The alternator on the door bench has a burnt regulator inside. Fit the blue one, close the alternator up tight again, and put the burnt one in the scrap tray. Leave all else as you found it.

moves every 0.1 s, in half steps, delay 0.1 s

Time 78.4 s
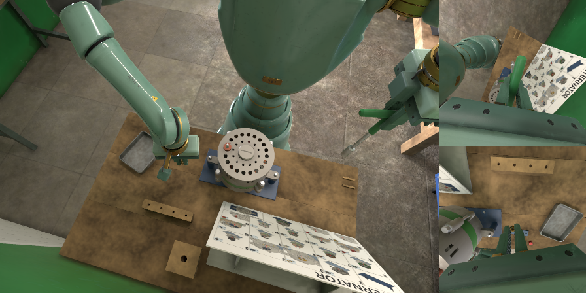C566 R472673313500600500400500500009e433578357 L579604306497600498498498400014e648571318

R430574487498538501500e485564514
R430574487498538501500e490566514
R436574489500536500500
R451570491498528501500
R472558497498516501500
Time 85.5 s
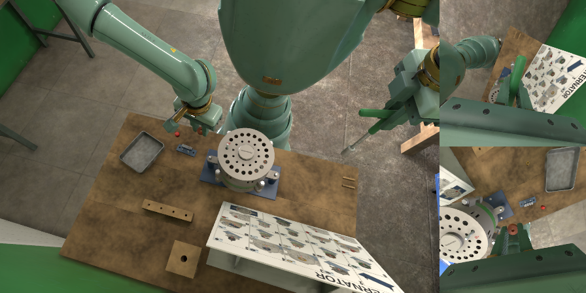C566 R486657332499600499411500545020e428572363 L579604306497600498498498400014e648571318

R429568545500506500500e452552563
R429568545500506500500e453564572
R431570544500508500500e462560571
R432574543498506501500e469556571
R431572544498506501500e476546570
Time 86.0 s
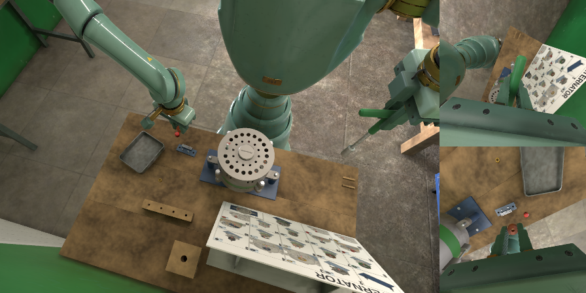C566 R468676343500600500414500551020e416585380 L579604307497600498498498400014e648571318

R432572546500506500500e480542569
R435572543500506500500e489538557
R444572535499506503500e494532539
R466562521e500526512
R486548509500502500500
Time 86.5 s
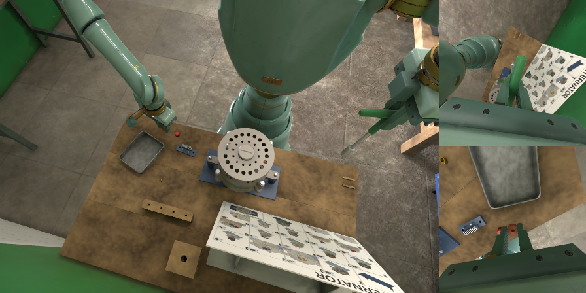C566 R451695354499600500416500555020e412596395 L579603307497600498498498400014e648571318

R497528499
R502514499
hold
hold
R500500500
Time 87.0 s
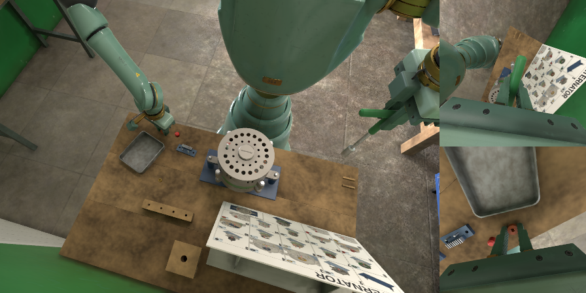C566 R449703355499600500417500556020e413599393 L579604306497600498498498400014e648571318

hold
R500500500500500500514
R500500500500500500513
hold
hold
R500496500 L497498502
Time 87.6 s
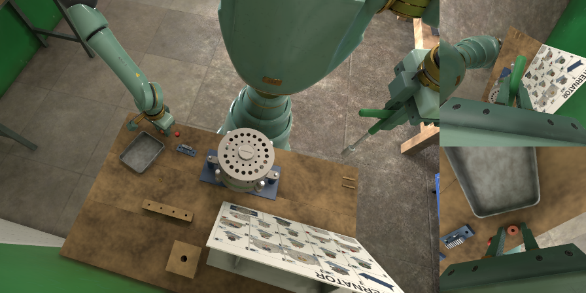C566 R449703355499600500417500556033e413599393 L579604306497600498498498400014e648571318

R500480500 L482500509500504500500
R498462497500500500525 L463504516500510500500
R500440488 L442510525501516497500
R505424478500502500500 L426514533502520499500
R506414468500504500500 L420516534500522500500
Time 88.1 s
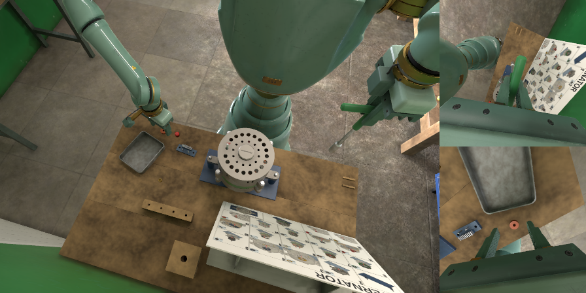C566 R449693353499600499417500556058e412596396 L570605310498600499490498401014e642571314

R506412461500506500500 L419514533501522502500
R508412457500506500500 L417514534501522502500
R509412459500506500500 L418516535499522503500
R508412460 L424516534498520501500
R507410458500504500500 L432512531500518500500
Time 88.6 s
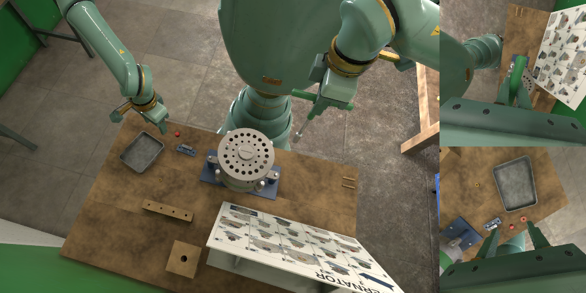C566 R451671343499600499420500560058e411588396 L548610319497600499470498405014e619572306

R508414457503506501500e506460475 L448508523501514502500
R508422460e507462474 L468504513501510502500
R507444470500502500500e508472479 L487500506
R505464482500502500500e504484488
R500482493500502500500
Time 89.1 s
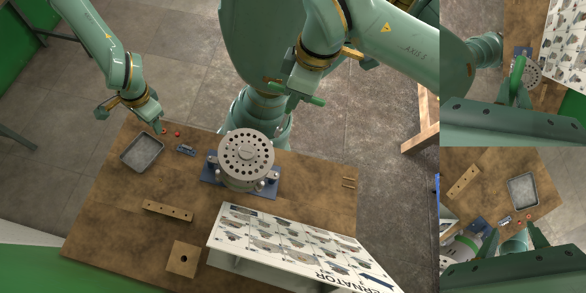C566 R453652333499600499422500562058e413579391 L538612323497600500462499408014e606573304

hold
hold
hold
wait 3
L503498501
hold
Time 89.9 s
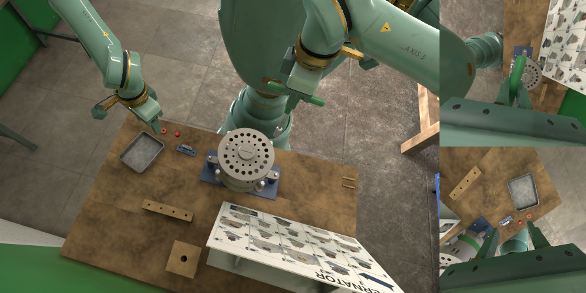C566 R453651333499600499422500563058e413578390 L538611323497600500462499408014e606573304

hold
hold
L497508502500492500500
L494516502498484501500
L494524502498482501500
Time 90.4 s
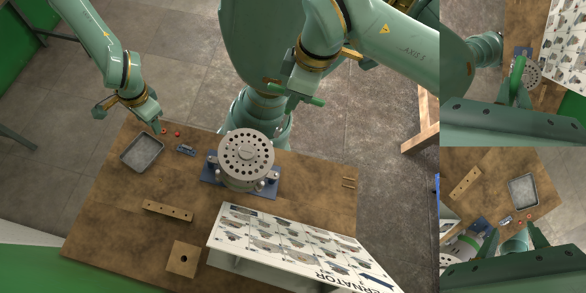C566 R453650333499600499422500563058e413578390 L538613323497600500465499406014e606574304

L497530502500482500500
L498534501500484500500
L498530501500488500500
L498522501
L499514503
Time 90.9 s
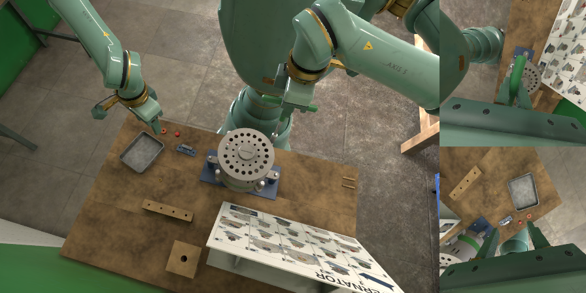C566 R453651333499600499422500563058e413578390 L537621323497600499478498402014e606578303

L501506502
hold
L500498500
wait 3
L501500502
L500502500
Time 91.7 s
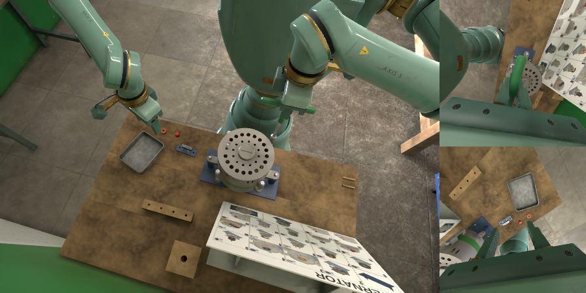C566 R453651333499600499422500563058e413578390 L537622323497600499478498402014e605580303

L500504500
L500506500
L500504500500476500500
L500502500500434500500
L501498502498404501500
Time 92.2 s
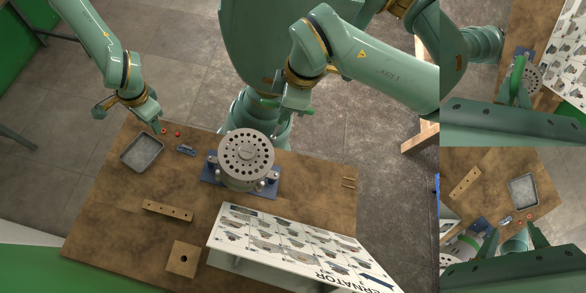C566 R453651333499600499422500563058e413578390 L537624323498600499484499401014e605580303

L501498502498392501500
L501498502499392498500
L498498501499390498500
L498498501499390498500
L501496502500390500500
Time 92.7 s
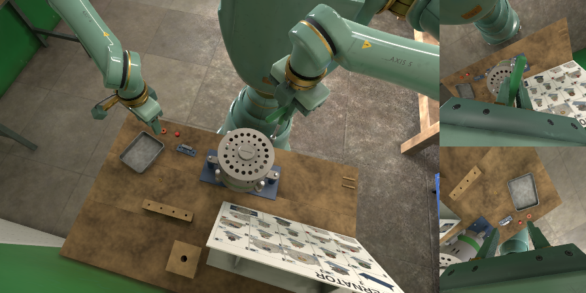C566 R453651333499600499422500563058e413578390 L540624324499600497570498428014e607568305

L501496502498390501500
L501496502498390501500
L498498501500390500500
L498496501500392500500
L497496499500392500500
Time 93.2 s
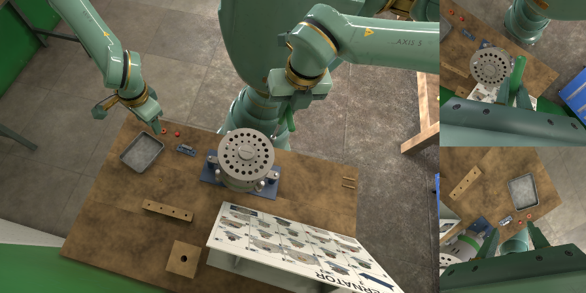C566 R453650333499600499422500563058e413578390 L541624327502600498598498520014e607556309

L499496498498390501500
L500496500498390501500
L500496500498392501500
L499496498498392501500
L499496498498392501500
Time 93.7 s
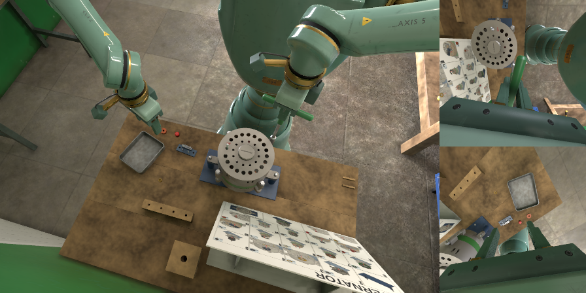C566 R453650333499600499422500563058e413578390 L539624329503600501537498593014e604544315

L500496500497392499500
L500496500497390499500e476446541
L499496498497390499500e481458533
L501496497497390499500e491482515
L502498499497392499500e501500502
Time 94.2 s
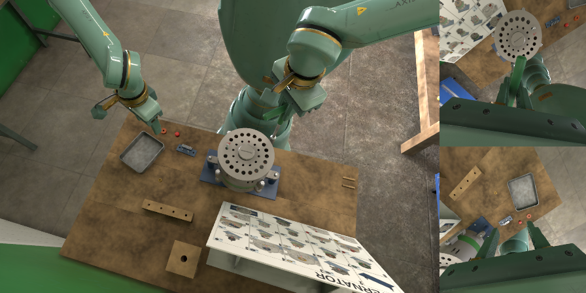C566 R453650333499600499422500563058e413578390 L536624329501600504443498582014e599532323

L502498499498390501500e503502498
L502498499497390502500e503498501
L503498501497390499500e501498502
L501498502497392499500e499496503
L501498502497390499500
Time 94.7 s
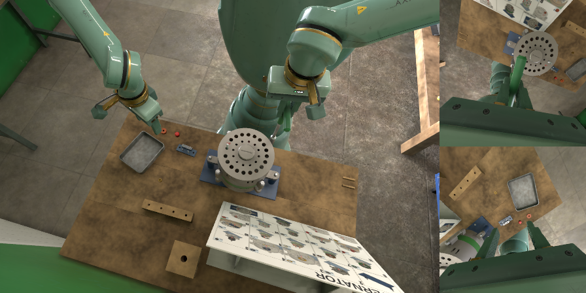C566 R453650333499600499422500563058e413578390 L534624326498600503400498498014e599533323

L502496499498414501500
L500492500498456501500
L500486500497488499500
L500486500499516498500
L501492502500560500500
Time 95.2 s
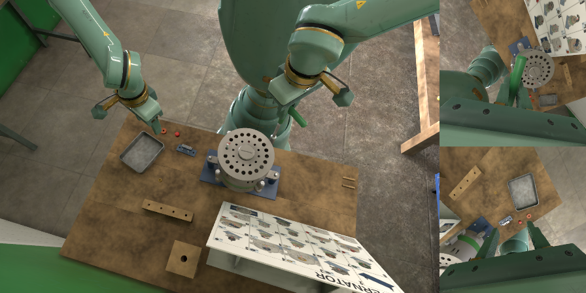C566 R453651333499600499422500563058e413578390 L535622324497600501419498442014e598528327

L500498500500596500500
L500500500500612500500
L500498500502614499500
L501498502502614499500
L499498503500612500500
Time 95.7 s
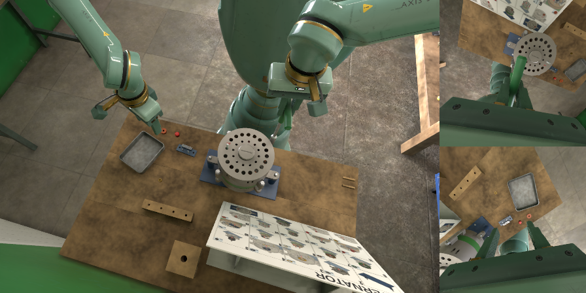C566 R453651333499600499422500563058e413578390 L534622326499600502402499518014e603538319

L499500503500614500500
L500500500500612500500
L500500500500614500500
L499498503500612500500
L500498504500614500500
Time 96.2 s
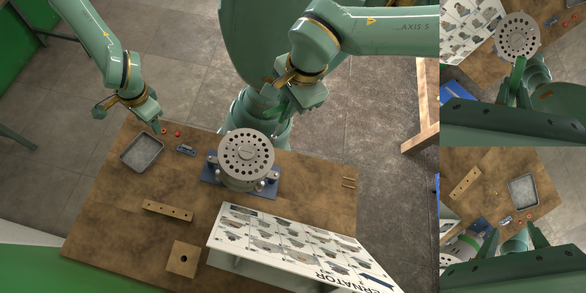C566 R453651333499600499422500563058e413578390 L536622329502600502464498593014e606551311

L501498502500614500500
L501498502500614500500
L500500500499614498500
L501500502499614498500
L501498502500614500500
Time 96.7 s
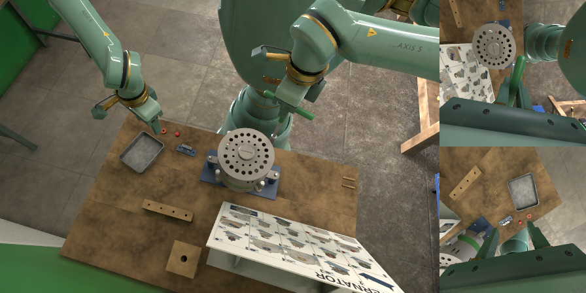C566 R453650333499600499422500563058e413578390 L540621329503600500561498579014e607564306

L501498502500614500500
L501500502500612500500
L501500502500614500500
L501498502500614500500
L501498502500614500500
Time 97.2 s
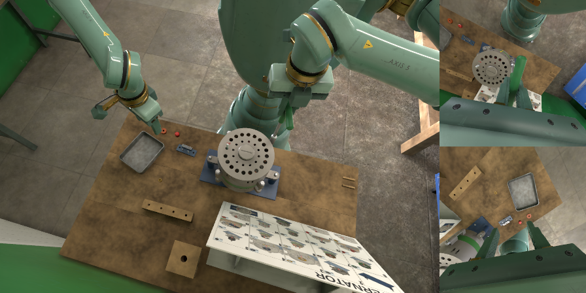C566 R453651333499600499422500563058e413578390 L541621325502600497599498488014e606576304

L501498502500612500500e489552498
L501500502500614500500
L500500500500608500500
L500500500500594500500e497514499
L500498500500578500500e502496499
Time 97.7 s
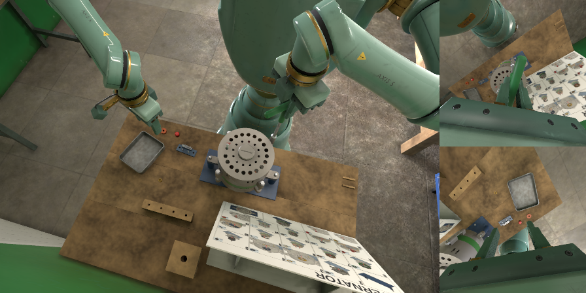C566 R453651333499600499422500563058e413578390 L539621323498600497542498409014e604588303

L502498499500556500500
L501498502500534500500
L501498502500516500500
hold
hold
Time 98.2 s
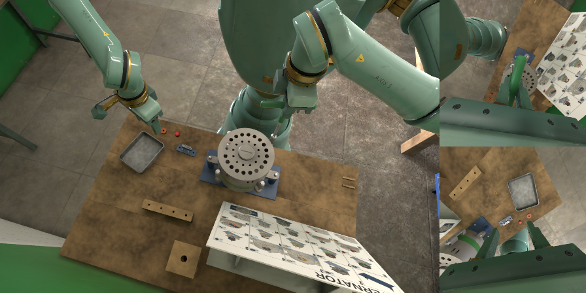C566 R453650333499600499422500563058e413578390 L538622322498600498498498400014e603589303

L501498502500500500500
L499502503
L500506504
L500508504
L499508503500498500500
L500506500500464500500
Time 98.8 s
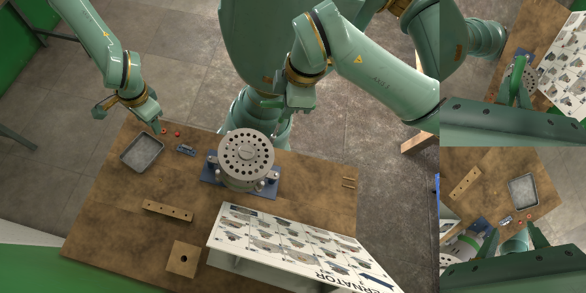C566 R453651333499600499422500563058e413578390 L538623323498600498497498400014e603590303

L498502501500420500500
L499498503501392502500
L499498503498386501500e512456500
L499496503500388500500
L498496501500386500500
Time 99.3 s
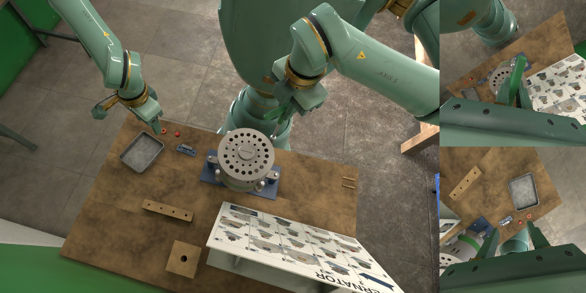C566 R453650333499600499422500563058e413578390 L540624324499600497561498421014e605582303

L498496501500384500500
L500496500500384500500
L501496502500388500500e507454507
L501496502500386500500
L499496503500386500500
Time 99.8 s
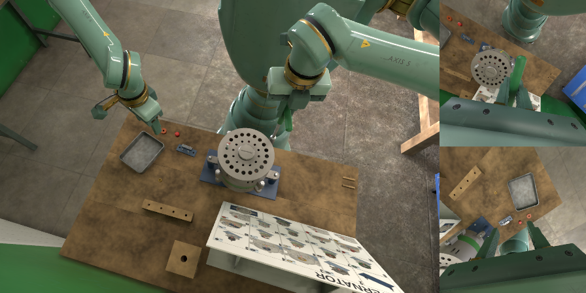C566 R453651333499600499422500563058e413578390 L541624327502600498599498512014e607569305

L499496503500386500500
L498496501500388500500
L500496500500386500500
L500496500500386500500
L500496500500386500500
